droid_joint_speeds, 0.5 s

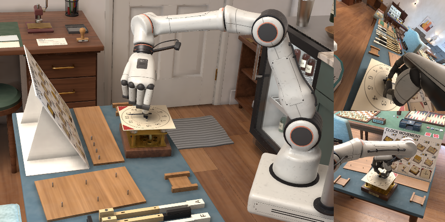R joints 0 20 84 4 108 -145, 568 133 118, -2 5 -100, -26 96 5, 0, tips 25 51 153, 27 81 156, 9 64 89, -14 61 79, -31 59 72. Torso joints 345. Base. Camera 70 1614 913, 25 -86 -45, -95 -31 7

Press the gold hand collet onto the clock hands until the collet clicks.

[0.00, 0.00, 0.02, 0.01, -0.03, 0.00, 1.00, 0.000, -0.003, 0.002, -0.001, 0.001, 0.002, 0.000, 0.000, 0.000, 0.000, 0.000, 0.000, 0.000, 0.000, 0.000, -0.001, 0.000, 0.000, 0.000]
